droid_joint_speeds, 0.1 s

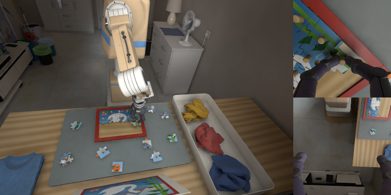R joints 164 -20 -132 72 7 83 147, 279 54 616, 0 0 -100, 0 100 0, 126, tips 0 -74 146, 0 74 147. L joints -10 71 -106 115 34 -40 29, -68 389 52, 1 -1 -100, -73 69 -1, 7, tips 0 12 145, 0 -11 146. Torso joints 671. Base. Camera 59 970 805, -21 -71 -68, -98 19 10

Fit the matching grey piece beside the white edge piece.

[0.00, 0.00, 0.00, 0.00, 0.00, 0.00, 0.00, 0.00, 0.000, 0.000, 0.000, 0.000, 0.000, 0.000, -0.01, -0.02, 0.00, -0.03, 0.00, 0.01, 0.01, 1.00, 0.000, 0.000, 0.000, 0.000, 0.000, 0.000, 0.000, 0.000, 0.000, 0.00]
